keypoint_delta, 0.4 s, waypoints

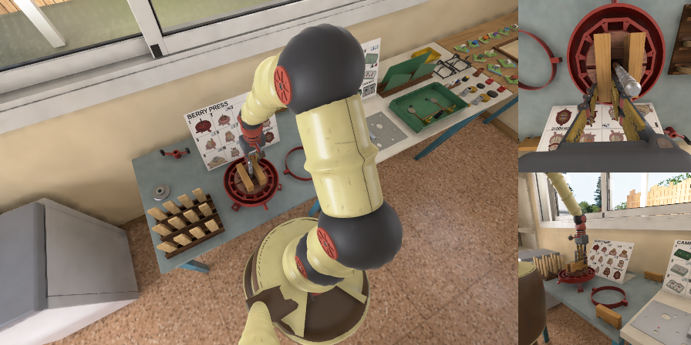R -23 786 475, 0 100 0, -89 0 -45, 25. Base. Camera 1706, 0 88 47, 100 0 0

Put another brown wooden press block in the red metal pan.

R500510500477500487522500511
